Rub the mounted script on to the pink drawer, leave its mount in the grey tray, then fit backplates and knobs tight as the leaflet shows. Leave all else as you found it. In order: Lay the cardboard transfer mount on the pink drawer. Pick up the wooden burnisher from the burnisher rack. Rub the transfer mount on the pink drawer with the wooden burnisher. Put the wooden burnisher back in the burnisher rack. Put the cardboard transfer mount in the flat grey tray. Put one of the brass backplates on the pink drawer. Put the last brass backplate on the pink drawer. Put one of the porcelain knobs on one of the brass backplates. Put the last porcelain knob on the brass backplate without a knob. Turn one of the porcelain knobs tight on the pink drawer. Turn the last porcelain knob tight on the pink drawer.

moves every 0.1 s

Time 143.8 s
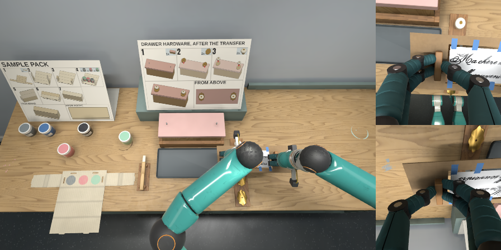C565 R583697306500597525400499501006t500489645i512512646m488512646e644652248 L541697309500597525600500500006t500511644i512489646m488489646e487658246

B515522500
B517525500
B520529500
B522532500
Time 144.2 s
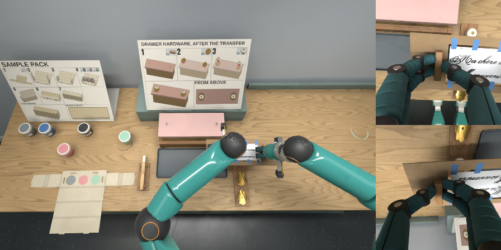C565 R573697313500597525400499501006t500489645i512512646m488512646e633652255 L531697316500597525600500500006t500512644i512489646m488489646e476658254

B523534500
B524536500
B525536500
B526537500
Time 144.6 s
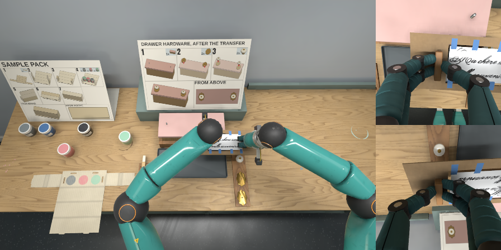C565 R557697324500597525400499501006t500489645i512512646m488512646e618652266 L515697327500597525600500500006t500512644i512489646m488489646e461658264

B525536500
B524535500
B523534500
Rt500525486i500479490m500478489 B521531500
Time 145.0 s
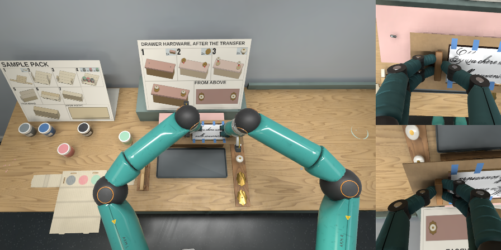C565 R542697335500597525400499501006t500489645i512512646m488512646e602652277 L500697338500597525600500500006t500512644i512489646m488489646e445658275

B519528500
B517524500
B514520500
B511515500
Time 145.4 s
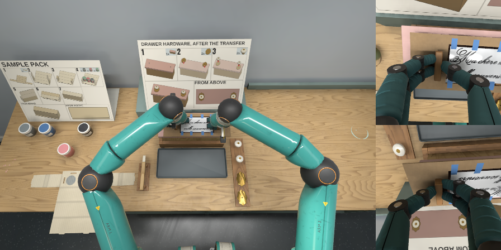C565 R531697343500597525400500501006t500489645i512512646m488512646e592652284 L489697346500597525600500500006t500512644i512489646m488489646e435658283

B507510500
B504505500
hold
hold
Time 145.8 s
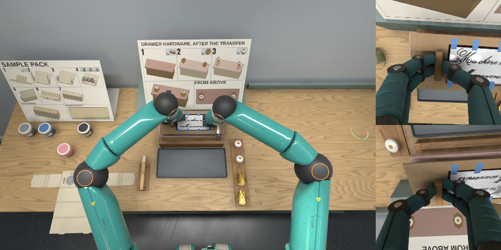C565 R528697345500597525400499501006t500489645i512512646m488512646e589652286 L486697348500597525600500500006t500512644i512489646m488489646e432658285

hold
hold
Lm500520490
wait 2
R497502500 L497502499
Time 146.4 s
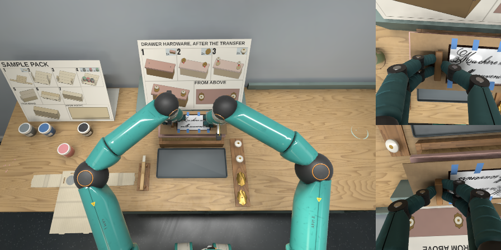C565 R529697345500597525400499501006t500489645i512512646m488512646e589652286 L486697348500597525600500500006t500512644i512489646m488489646e432658285

R494504500500499500500 L494505499500499500500
hold
Lt500480490i500515493m500516492
R500500500 L500500500t500483492i500513494m500514493
hold
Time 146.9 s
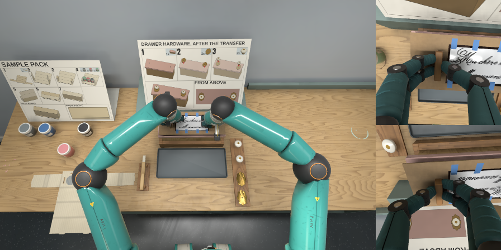C565 R527698345500597525400499500006t500489645i512512646m488512646e588652287 L485698347500597525600500500006t500512644i512488646m488488646e430659284

hold
R500501502 L500501501
R500503504 L500503502
R500504503 L500504502500499500500
R500505501 L500504501
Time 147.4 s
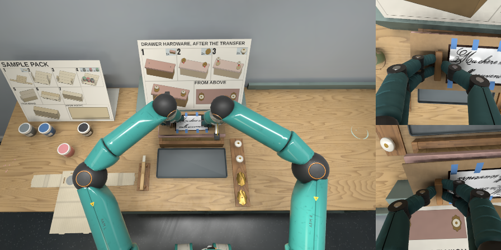C565 R527699346500597525400499500006t500489645i512512646m488512646e587653287 L485699348500597525600500501006t500512644i512488646m488488646e431659285

R500506500 L500505500
R500506500 L500506500
hold
R500501499
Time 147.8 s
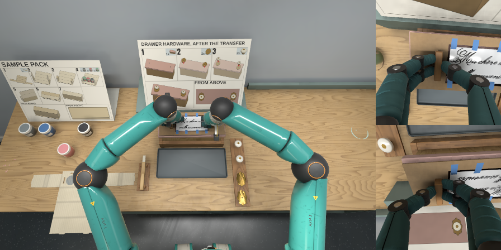C565 R527702346499597525400499500006t500489645i512512646m488512646e588654287 L485701348500597525600500501006t500512644i512488646m488488646e430660285

hold
R500500500t500524487
L500500500
R500503500 L500503500
R500505500 L500505500
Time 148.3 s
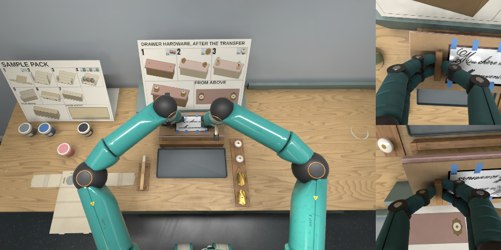C565 R527702346499597525400499500006t500489645i512512646m488512646e588654288 L485701348500597525600500501006t500512644i512488646m488488646e430661285

R500505500 L500506500
R500504500t500519491i500484493m500483492 L500505500t500487494i500510496m500511495
Rt500507497i500494498m500494498 Lt500496499i500503499m500504499
Rt500499500i500501500m500501500 L499502500t500501500i500499500m500499500
